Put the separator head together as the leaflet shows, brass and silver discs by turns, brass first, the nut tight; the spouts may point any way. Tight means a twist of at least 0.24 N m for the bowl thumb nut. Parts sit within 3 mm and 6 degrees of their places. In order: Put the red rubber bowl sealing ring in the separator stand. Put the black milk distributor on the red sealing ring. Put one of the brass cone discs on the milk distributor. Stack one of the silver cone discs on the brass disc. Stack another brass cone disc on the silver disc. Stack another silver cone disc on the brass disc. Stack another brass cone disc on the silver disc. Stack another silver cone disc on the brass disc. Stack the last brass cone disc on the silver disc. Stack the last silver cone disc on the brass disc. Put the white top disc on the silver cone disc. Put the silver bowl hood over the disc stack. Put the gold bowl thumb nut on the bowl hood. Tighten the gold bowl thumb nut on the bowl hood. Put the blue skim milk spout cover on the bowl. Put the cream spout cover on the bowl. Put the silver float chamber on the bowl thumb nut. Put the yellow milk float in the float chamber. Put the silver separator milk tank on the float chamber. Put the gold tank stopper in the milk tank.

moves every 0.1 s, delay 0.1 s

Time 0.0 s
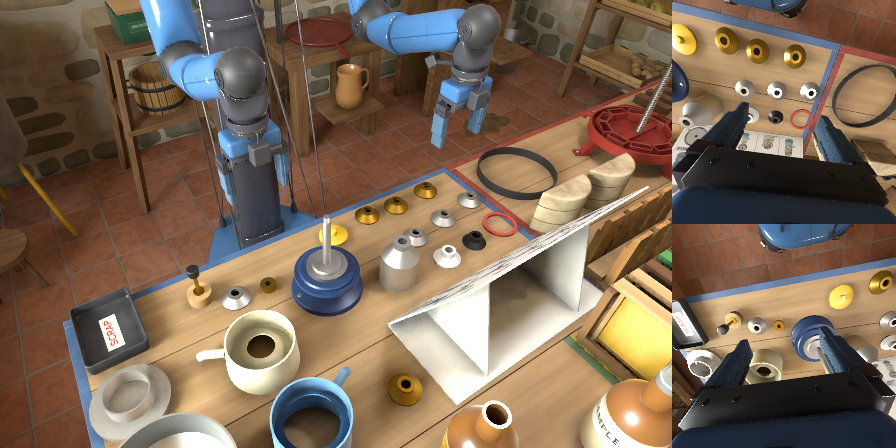C544 R462642420500600500586500552094e422609484 L564642463500600500586500552094e522605528

hold
R494497498498502499500
R483492494496505497500
R472487490493509496500
R464484487490512496500
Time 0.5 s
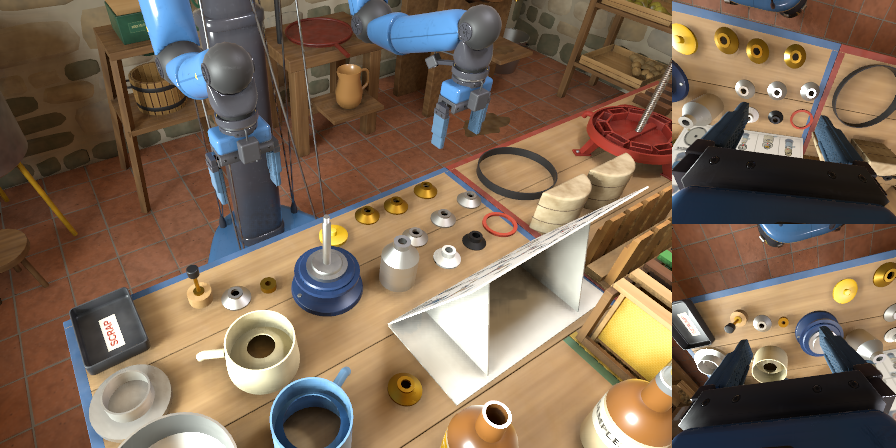C544 R455639417504600493589499545094e419610487 L564642463500600500586500552094e522605528

R459481485488513495500
R458481484488514496500
R461482485489513497500
R466484488490511498500
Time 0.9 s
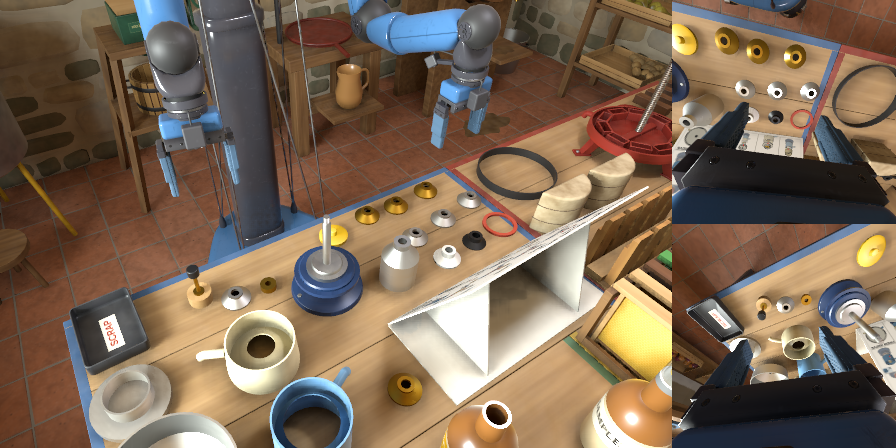C544 R438631410508596475597499526094e414611493 L564642463500600500586500552094e522605528

R475489491492508499500
R485493494495505500500
R493496497
R497498499499501500500
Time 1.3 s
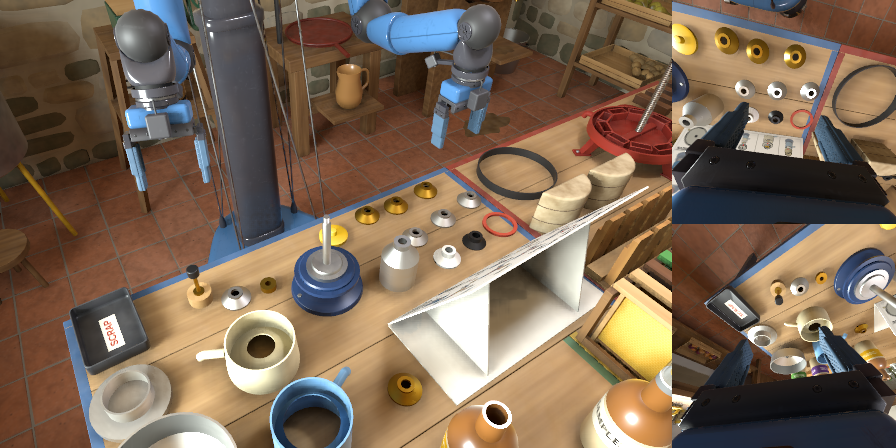C544 R430627407506594467598499518094e413611495 L564642463500600500586500552094e522605528

hold
hold
hold
B502498500
B507493499
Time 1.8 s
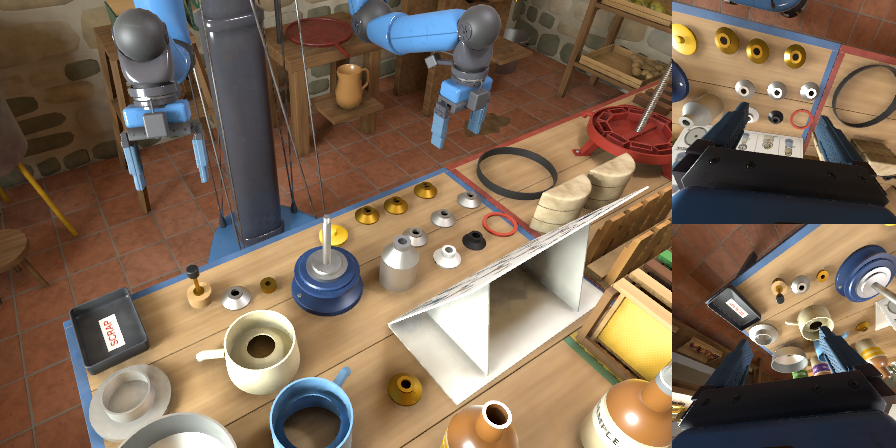C544 R430627407506594466598499517094e412611495 L564642463500600500586500552094e522605527

R500501499 B514487499
B521481499
B527476498
B530472498
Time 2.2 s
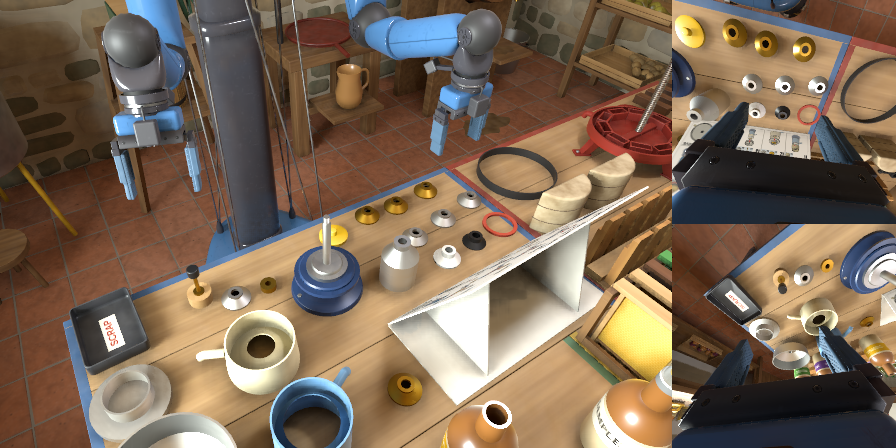C544 R427627396506594466599500517094e410611484 L561642451500600500586500551094e520605515

B532470498
B533470498
B532471498
B529473498
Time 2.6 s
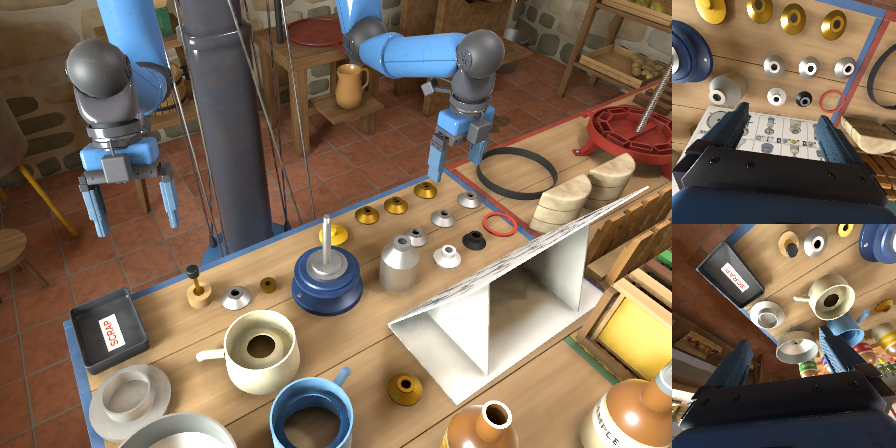C544 R421628374506594466599499516094e406611465 L556642428500600500586500551094e516605496

B524477498
B519483498
B513488499
B506494500
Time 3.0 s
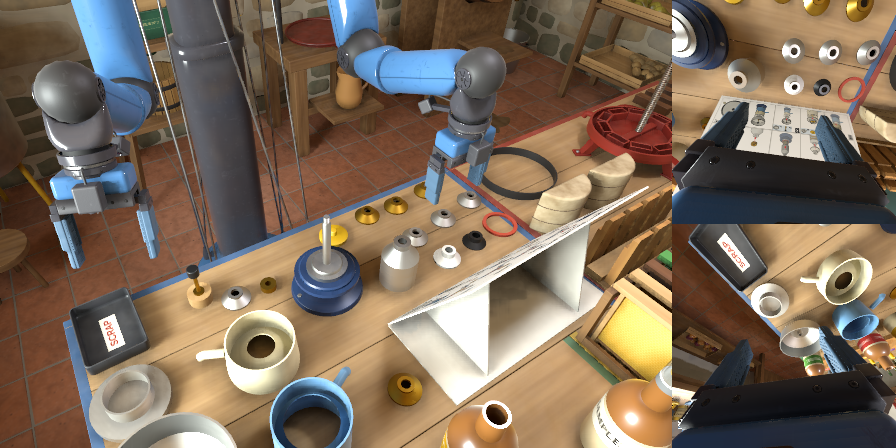C544 R418628363506594467599499516094e403611453 L553642417500600500586500550094e513605483

hold
hold
hold
hold
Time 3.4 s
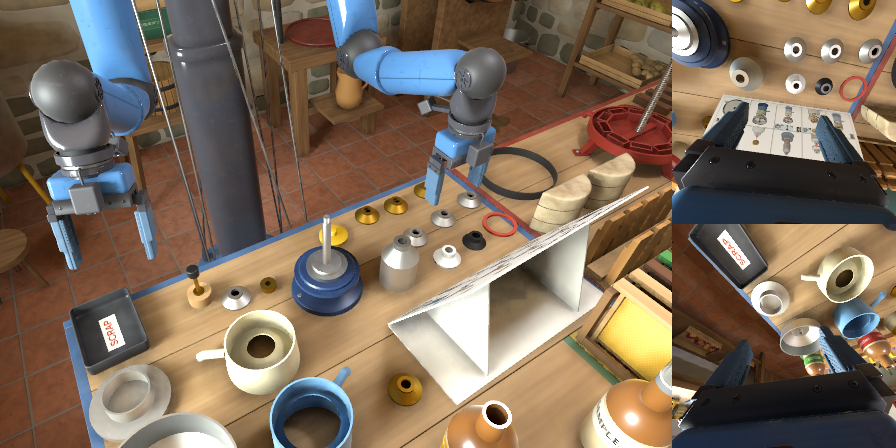C544 R419627365506594466599500516094e403611453 L553642418500600500586500550094e513605483

hold
hold
hold
hold
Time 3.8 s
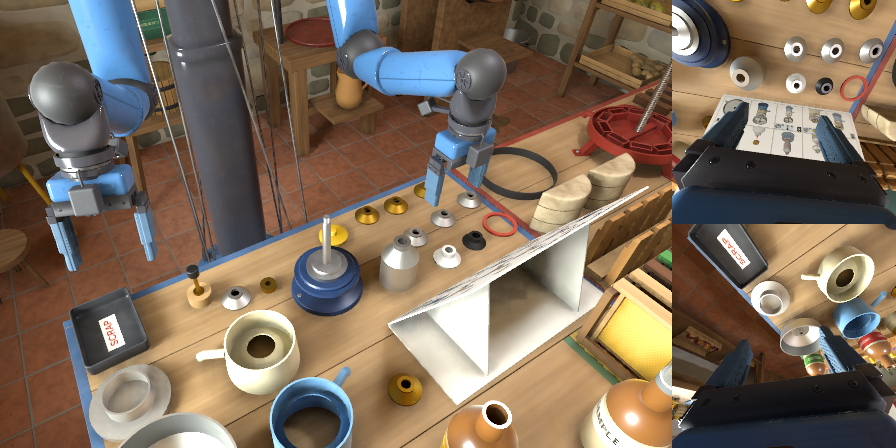C544 R418628364506594466599499516094e403611453 L553642417500600500586500550094e513605483

hold
L504505507499490500500
L509512513497478500500
L513517518496469500500
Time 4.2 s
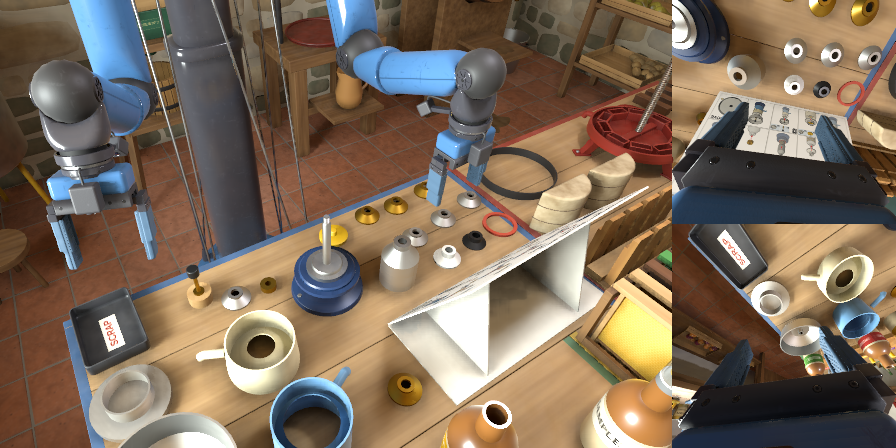C544 R418628364506594466599499516094e403611453 L556646422500600497573502569094e512606486

L515521522495462500500
L516522525494459501500
L517522525494459501500
L517522524494459502500
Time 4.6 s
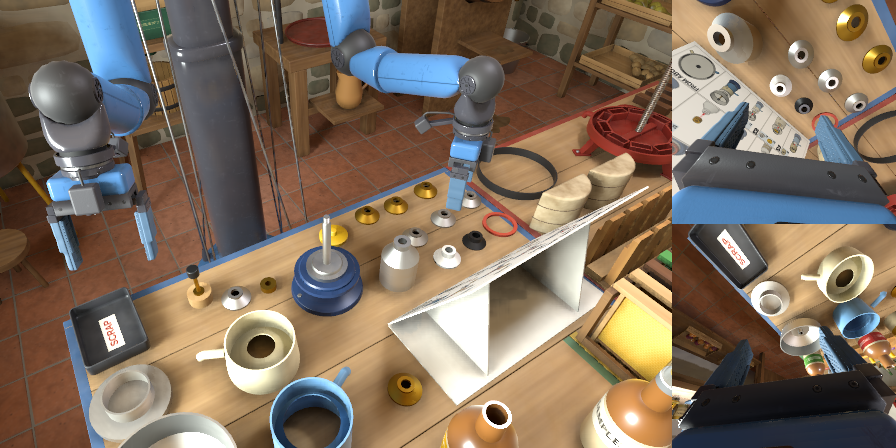C544 R418627364506594466599499516094e403611453 L563656432503599489519510598094e509609496

L516522524494459503500
L516522525494459504500
L516522525493459505500
L517522524493460506500
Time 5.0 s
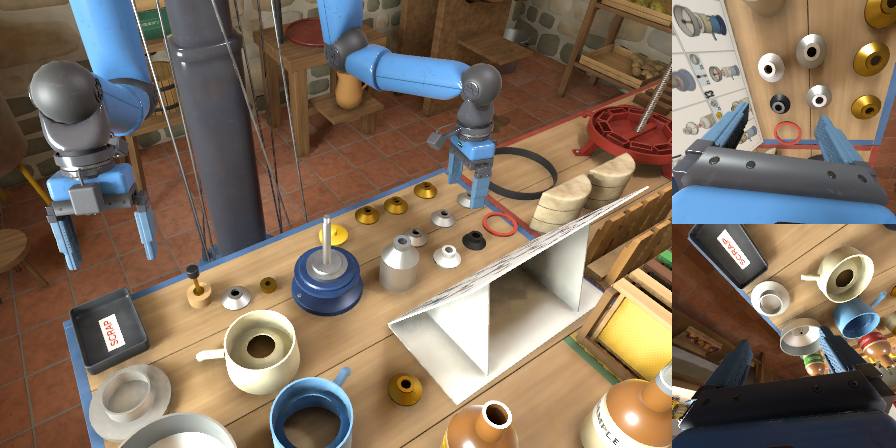C544 R418628364506594466599499516094e403611453 L569664442505598482463518591094e505610503

L517522524493460506500
L517521523493460507500
L517521522493460507500
L519519516492460507500
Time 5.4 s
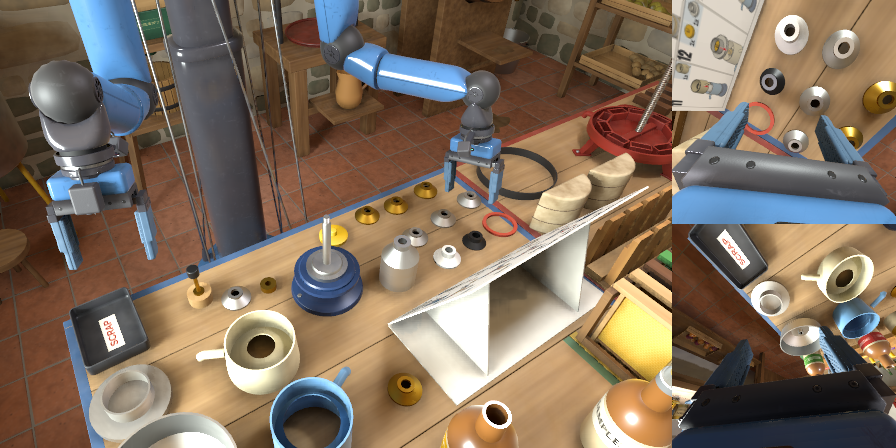C544 R418627364506594466599499516094e403611453 L578676453508596474412519543094e504611507

L520517509491460506500
L522514501491460505500
L524513494490460505500
L525511489488460504500
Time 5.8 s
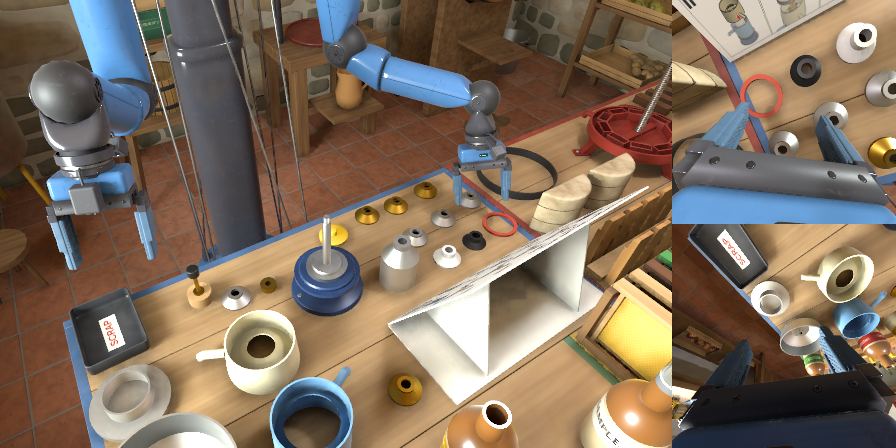C544 R418627364506594466599499516094e403611453 L588682453518593467403512481094e507610506

L525510486488462504500
L522509487489468504500
L517509490490476503500
L509510494494486501500
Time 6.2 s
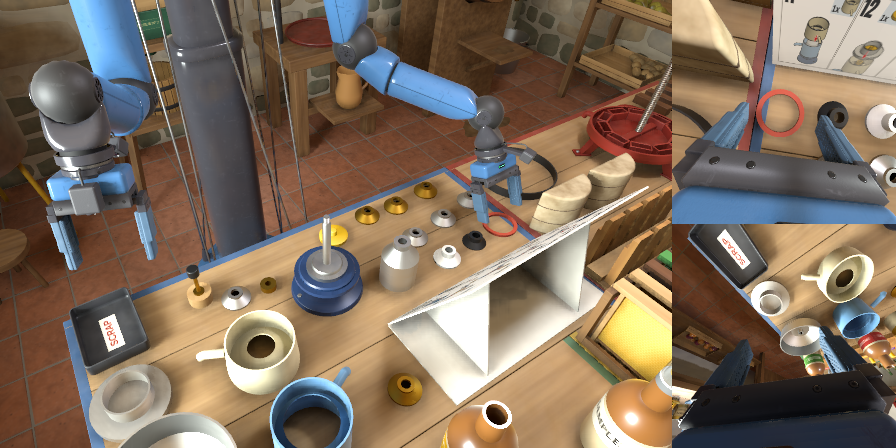C544 R418628364506594466599499516094e403611453 L597686448528589463419501442094e512609504

L503509497498494500500
L501505499499498500500
hold
hold
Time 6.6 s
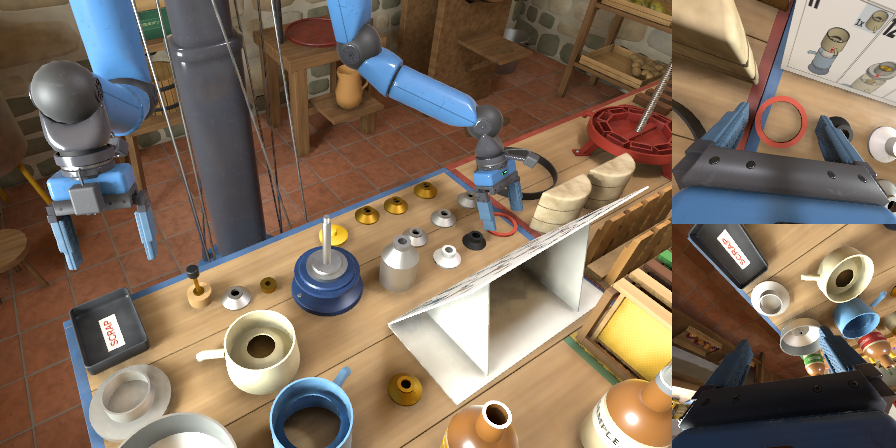C544 R418627364506594466599499516094e403611453 L598689448530588462422500437094e513609503

hold
hold
L501505500
L503510499
L502509499
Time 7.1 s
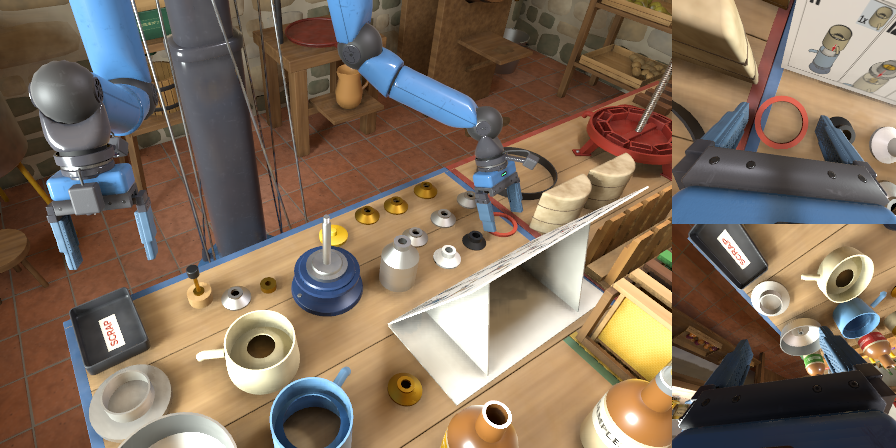C544 R418627364506594466599499516094e403611453 L598692447530588463422500437094e515609502

L501506500500500499460
L500503500500500499460
L500501500500500500460
L500500500
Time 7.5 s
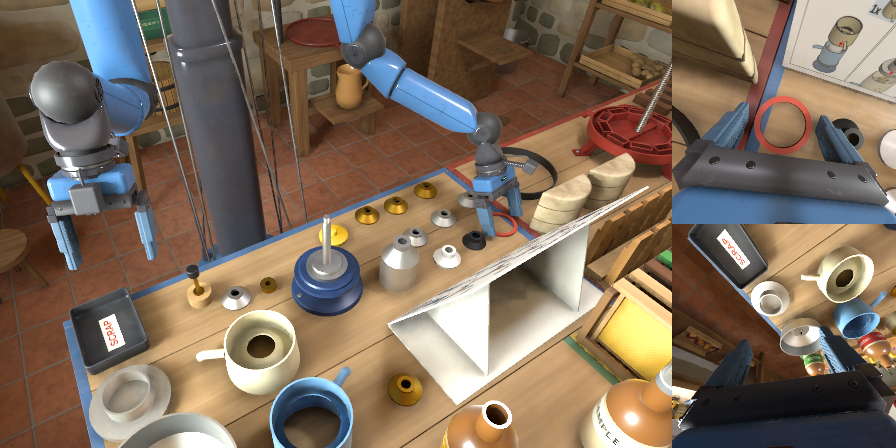C544 R418627364506594466599499516094e403611453 L599693447530588463422500437094e515609502

hold
L500500500500500500460
L500500500500500500490
L500500500500500500490
L500500500500500500490
hold
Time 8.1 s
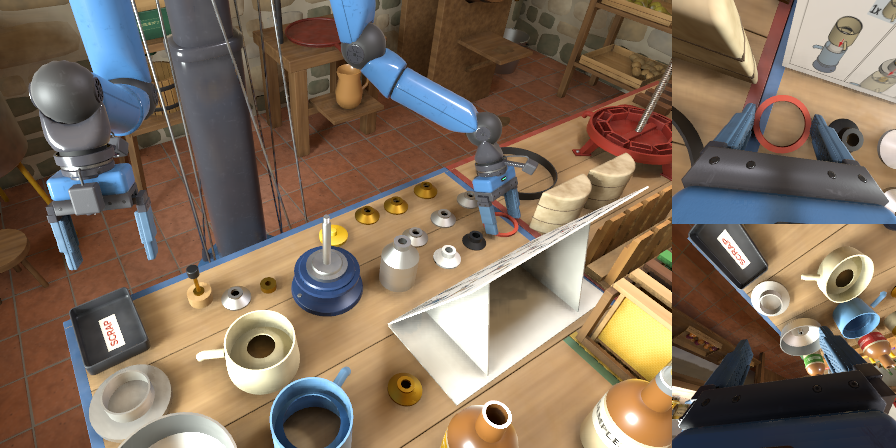C544 R418627364506594466599499516094e403611453 L599693447530588462422500437077e515608502

hold
L491491503
L479482505
L467477506500501500500
L459474505500503500500
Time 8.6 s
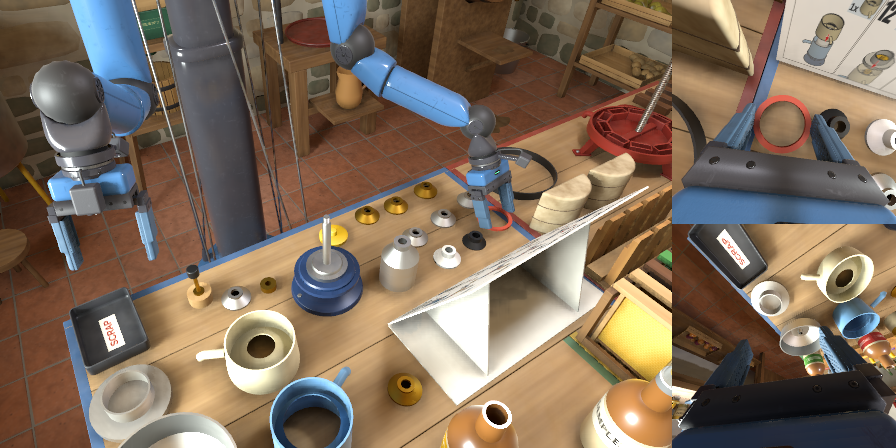C544 R419628364506594466599500516094e403611453 L588685449530588462421500438077e505611507

L457473496500509500500
L459475485500515500500
L461477479500517501500
L461477478500518501500
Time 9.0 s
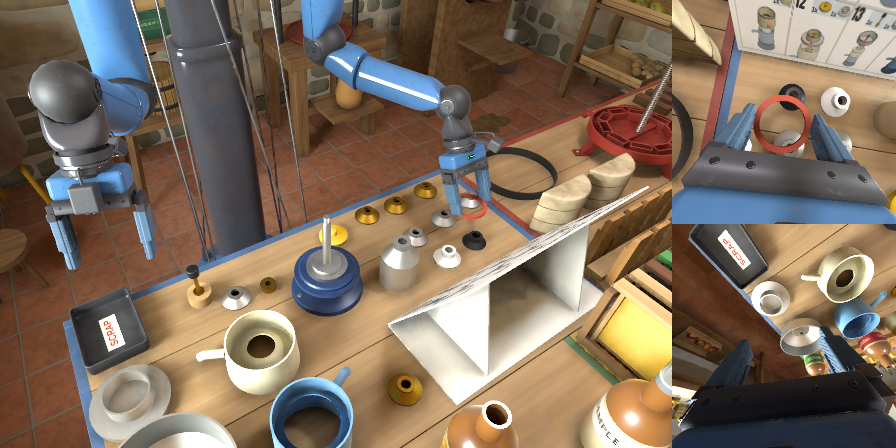C544 R418627364506594466599499516094e402611453 L570674443521588457410501456077e493611513

L461476477500519501500
L460476477500519501500
L459476478499519500500
L459477479499519500500
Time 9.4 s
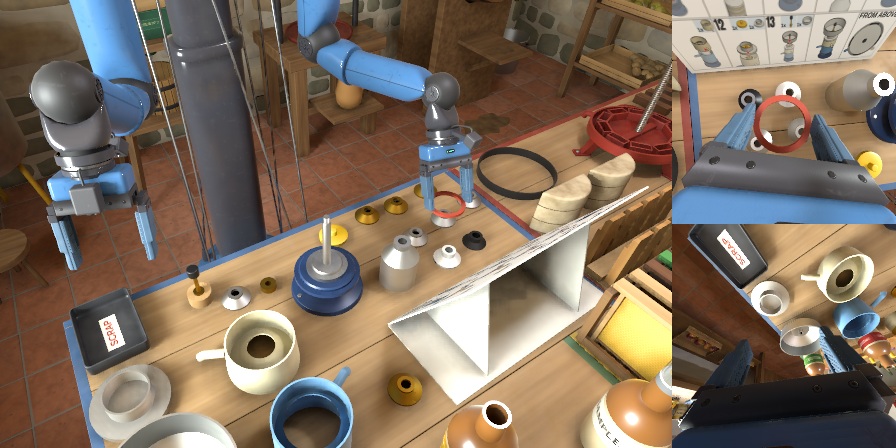C544 R418627364506594466599500516094e403611453 L555665434511588453402501480077e490611516

L460477478500519501500
L461476478500519501500
L461476478500519501500
L460476478500519501500
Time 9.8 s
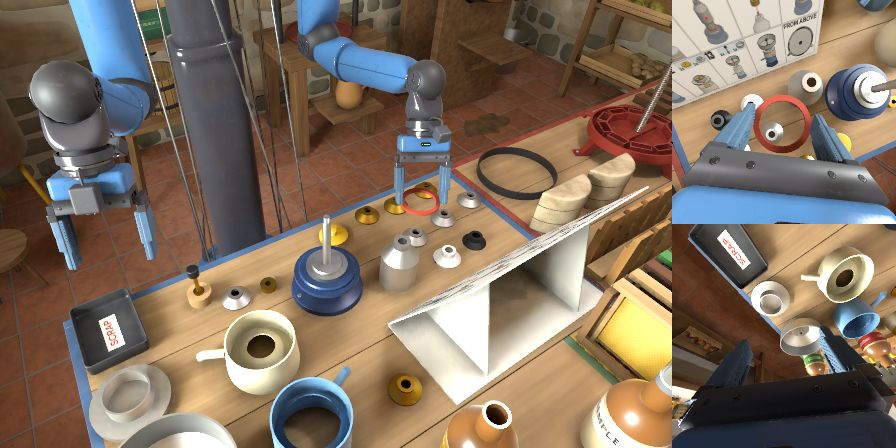C544 R418627364506594466599500516094e403611453 L538654425497588453400501508077e492611516

L460476478500519501500
L459476479500519501500
L458477479500519501500
L456480478500519500500
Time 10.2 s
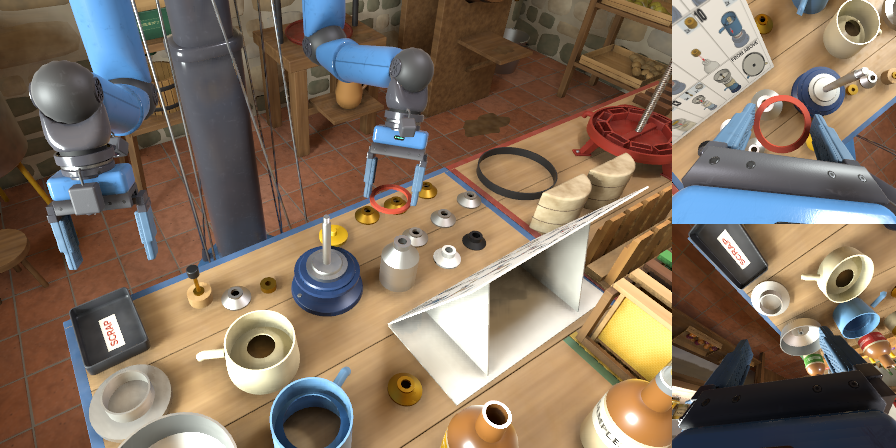C544 R418627364506594466599500516094e403611453 L517643414482588456408500539077e495611511

L453486478499516500500
L452493478499513501500
L455500481500511501500
L461506485500508501500
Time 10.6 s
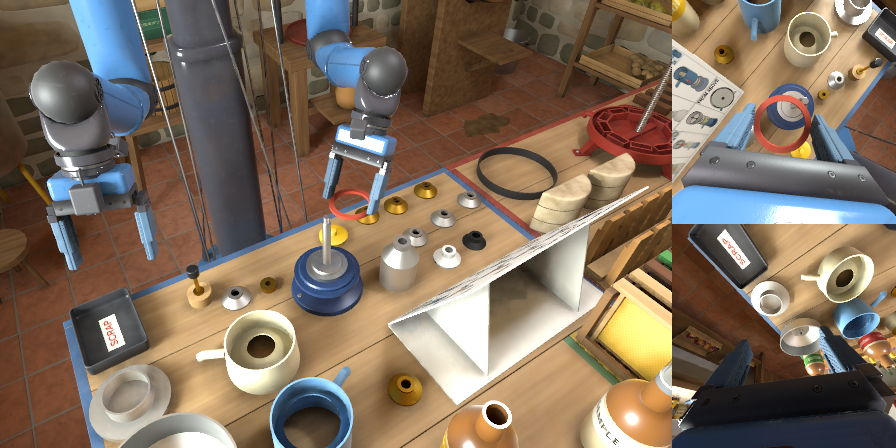C544 R418628364506594466599500516094e403611453 L498641405474588460417500555077e497611504

L475518490500504501500
L489530496500502500500
L497538499
L500542500
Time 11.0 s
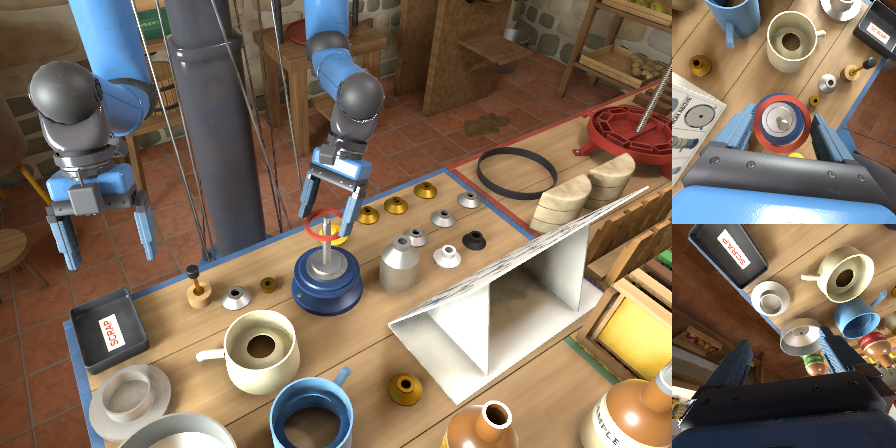C544 R418628364506594466599499516094e403611453 L493653403473588461418500558077e496611504

L500540500
L500535500
L500526500
L500516501
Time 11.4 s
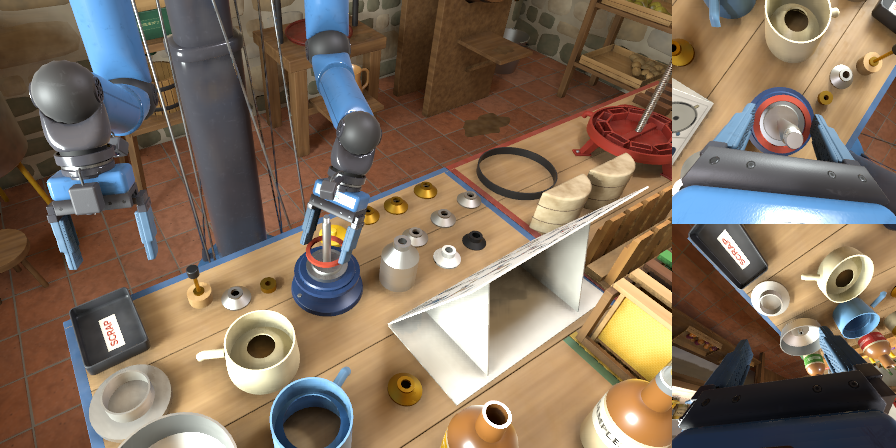C544 R418628364506594466599499516094e403611453 L493669403473588461418500558077e496611504

L500508501
L500503500
L500501500
hold
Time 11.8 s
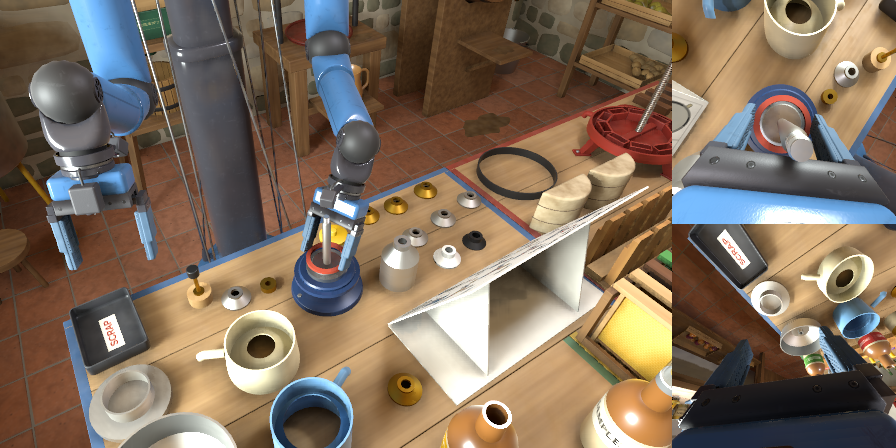C544 R418627364506594466599499516094e403611453 L493671403473588461418500558077e496611504

hold
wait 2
L501504501
L501508501
L500508501
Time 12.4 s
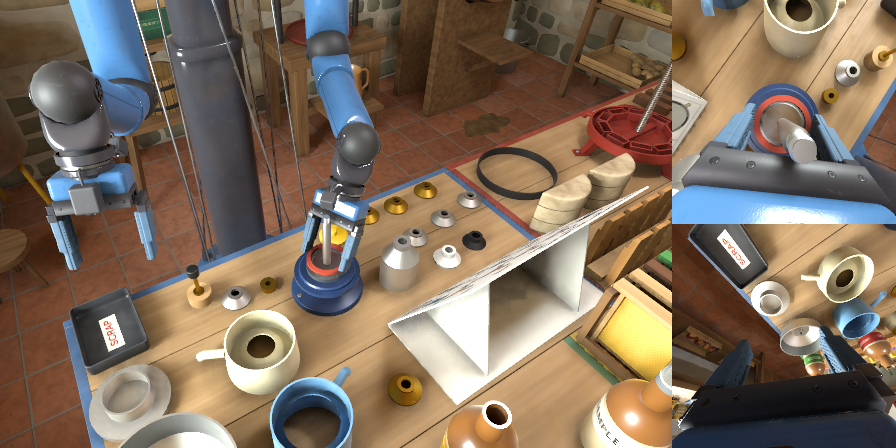C544 R418627364506594466599499516094e403611453 L493673403473588461418500558077e496611504

L500506500
L500505500
L500502500
hold
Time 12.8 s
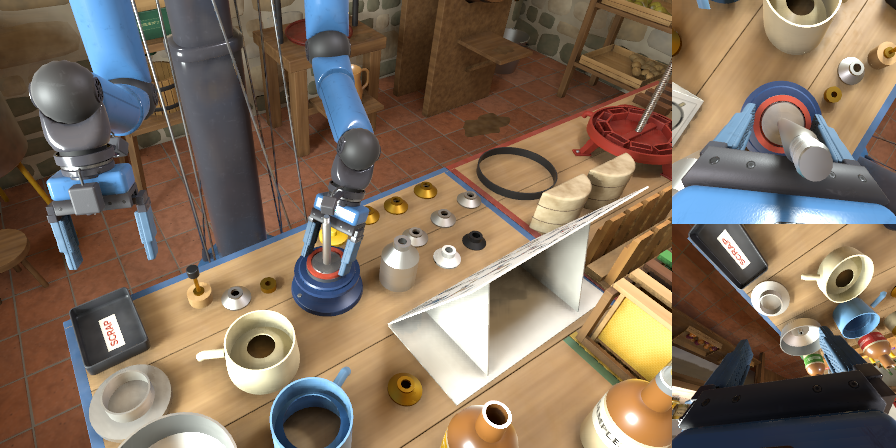C544 R418627364506594466599499516094e403611453 L493675403473588461418500558077e496611504

L500501500500500500500
hold
hold
L500501500500500500514
L500501500500500500512
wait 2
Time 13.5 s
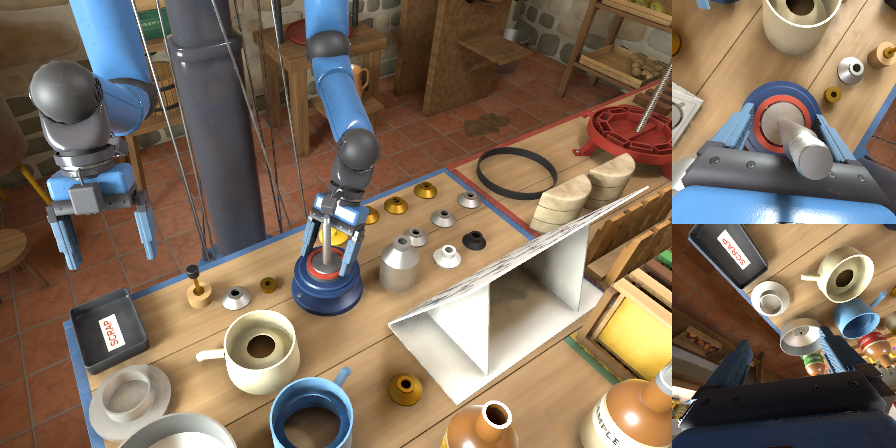C544 R418627364506594466599499516094e403611453 L493675403473588461418500558091e496611504

hold
hold
L503494504
L508484511
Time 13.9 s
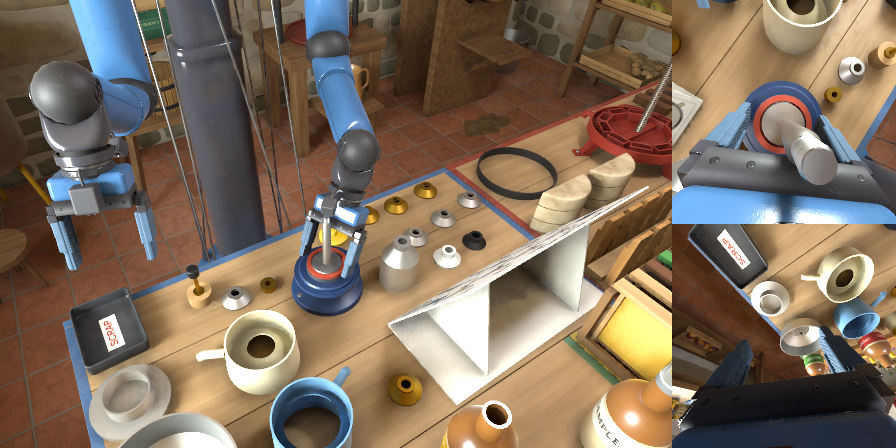C544 R418628364506594466599499516094e403611453 L494674404473588461418500558089e496611505

L516477520
L525477530
L535480530501499499500
L544483522502497498500
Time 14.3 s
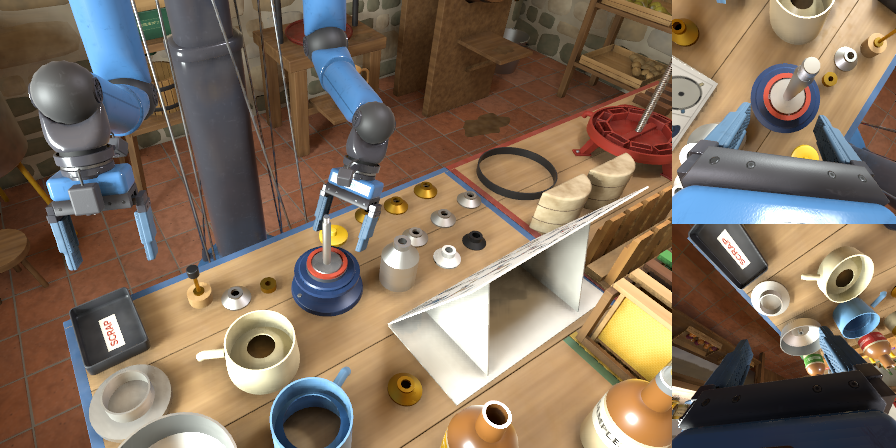C544 R418627364506594466599499516094e403611453 L507663416474588461418501557089e494611513

L550488514503496498460
L553494511504496498460
L554500511504497498460
L554504513504497498500
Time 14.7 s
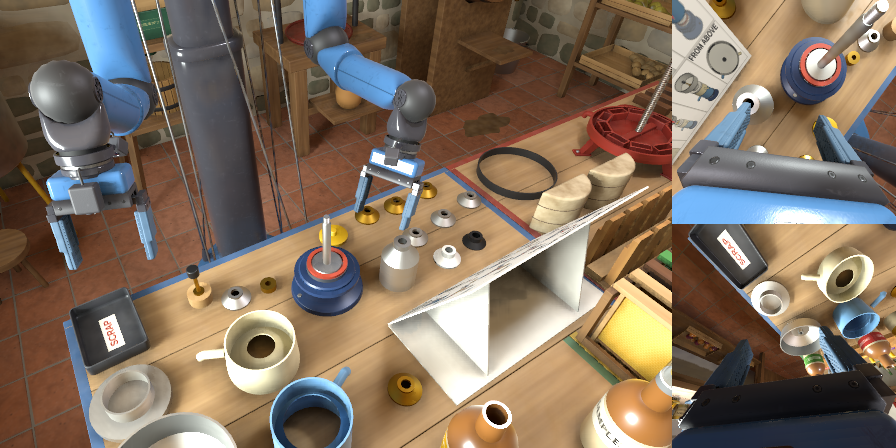C544 R418628364506594466599499516094e403611453 L527661421477590464415500553084e497611509

L554508514503497498463
L553512514503497498500
L553515515503497498500
L552517515502497498500
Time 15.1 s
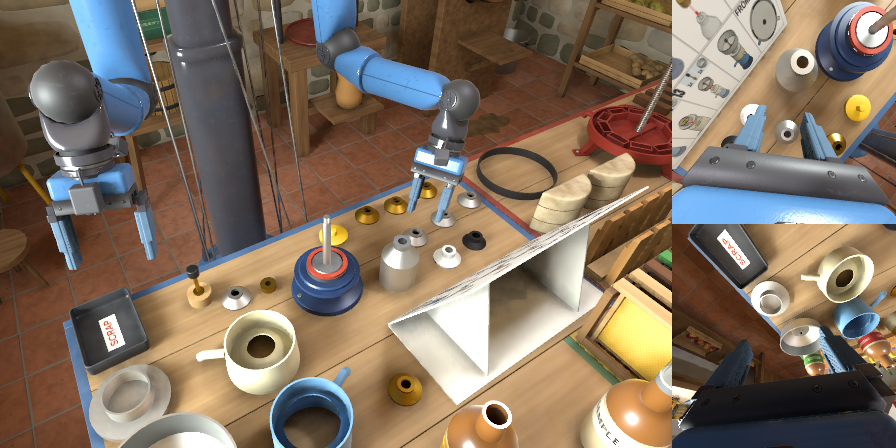C544 R418627364506594466599499516094e403611453 L550666428481592467413499549047e504611503

L550519514502498498500
L550521515502498498500
L546521514502498498500
L538521512502498499500
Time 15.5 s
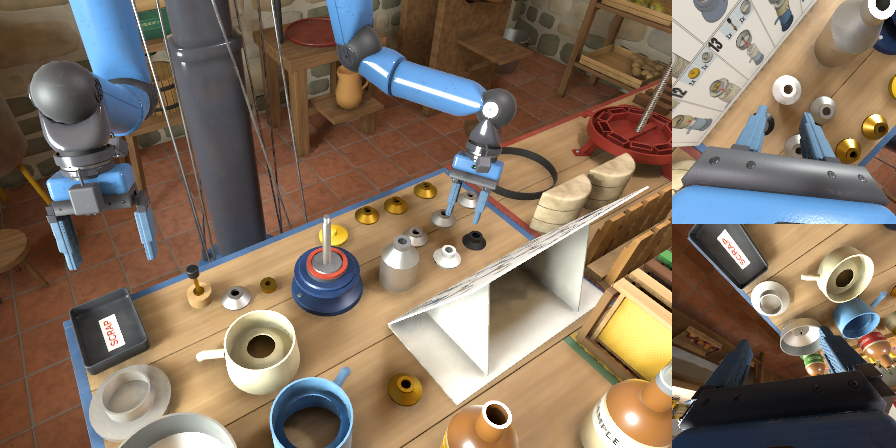C544 R418628364506594466599499516094e403611453 L571675434483593468411500546047e516608498

L527518509
L514513505
L505508501
hold
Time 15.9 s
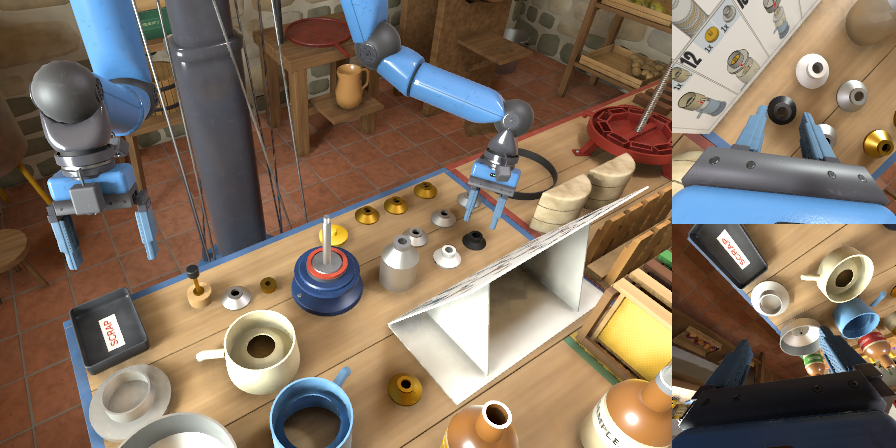C544 R419627364506594466599499516094e403611453 L579682437484594469411500545047e523605495

L500500500
hold
hold
hold
L500511500
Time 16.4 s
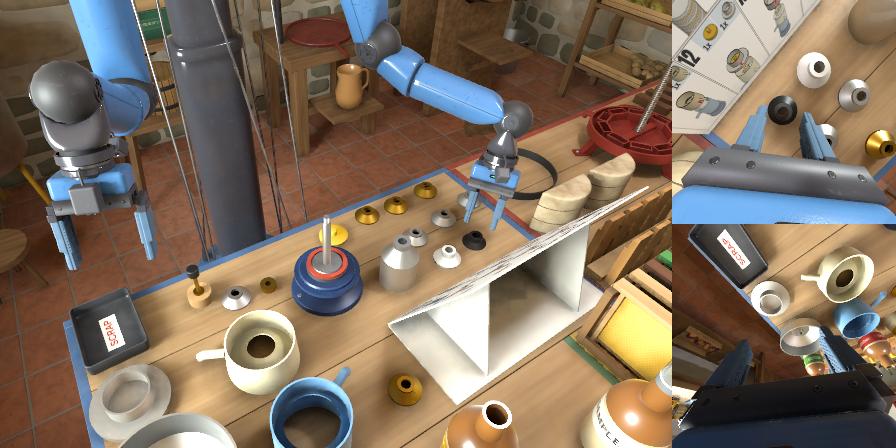C544 R418627364506594466599499516094e403611453 L579682437484594469411500545047e523605495

L500521501
L500520500
L500515500500499499460
L500509500500500499460
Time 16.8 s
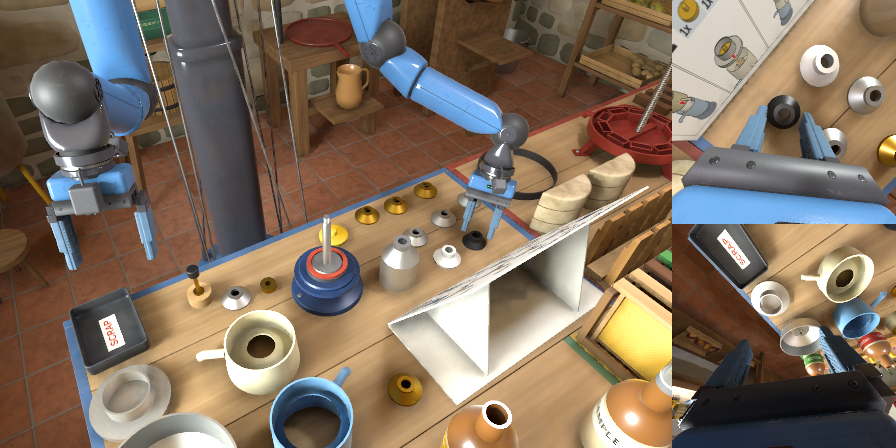C544 R418627364506594466599499516094e403611453 L579690437484594469411500545047e525604494

L500504500500500500460
hold
L500500501500500500460
L500499501500500500470
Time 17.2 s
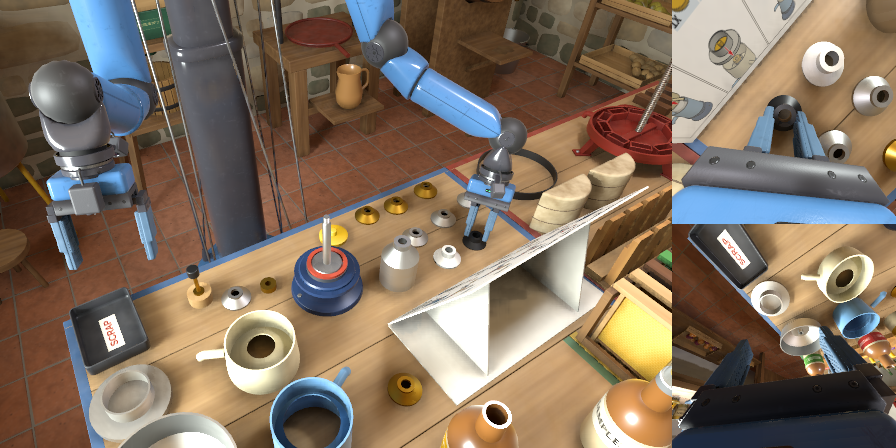C544 R418627364506594466599499516094e403611453 L579691437484594469411500545029e526604493

hold
hold
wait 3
L499487500
L497474499
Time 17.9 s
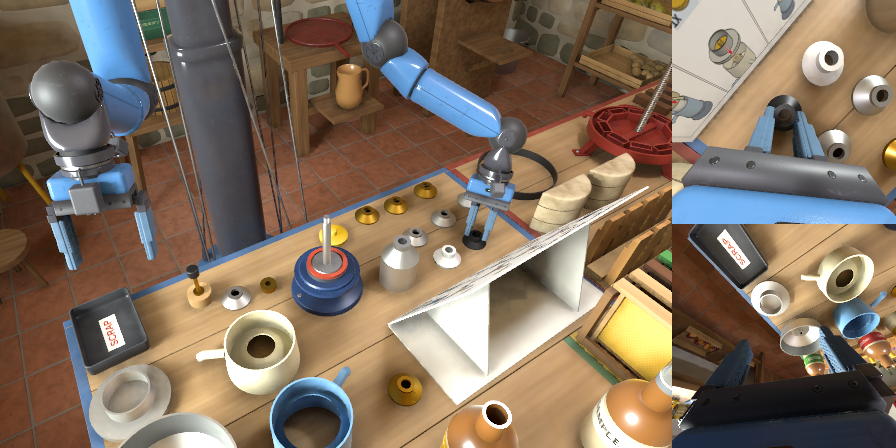C544 R419628364506594466599500516094e403611453 L579689437484594469411500545029e524605494

L488467495
L476466491500501500500
L465468488
L458471486500501501500
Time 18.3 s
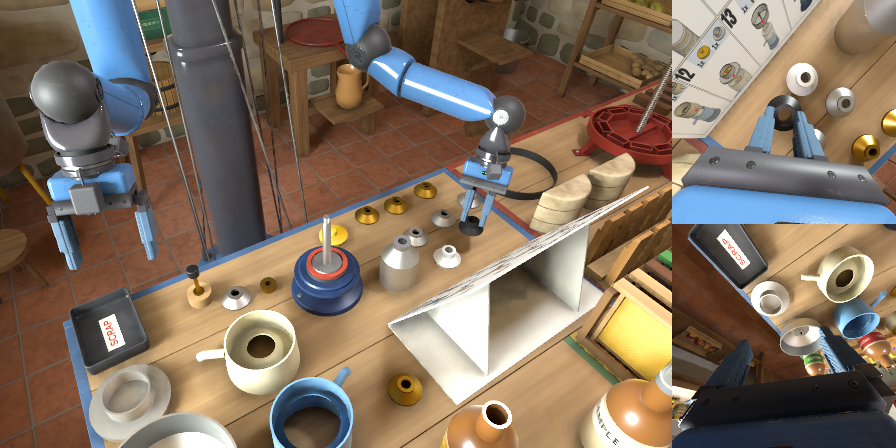C544 R418627364506594466599500516094e403611453 L567673432485594469411501545029e514608498

L456473484
L456473484500501501500
L456473485
L456473485500501500500
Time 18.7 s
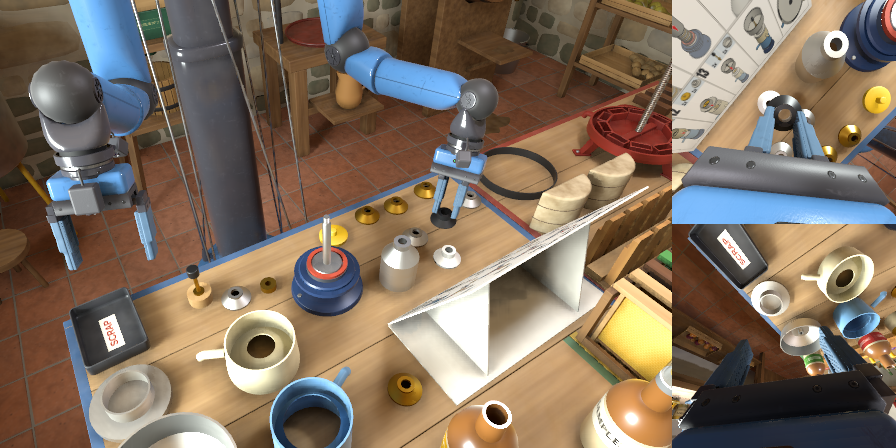C544 R418628364506594466599500516094e403611453 L551662426485594470411500546029e505610502

L456472484500502500500
L456472484
L456473485
L457473484500501501500
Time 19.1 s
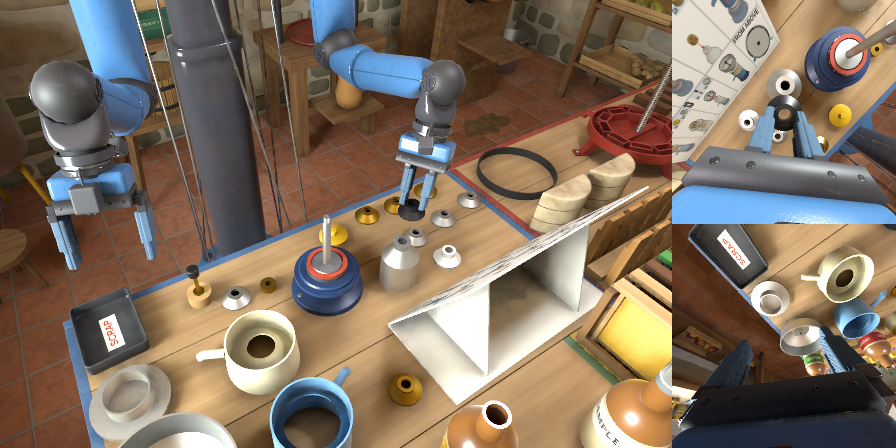C544 R418628364506594466599500516094e403611453 L529649418485594470412501548029e500611504

L456473484
L455475484500501501500
L453481483
L452488483499501501500
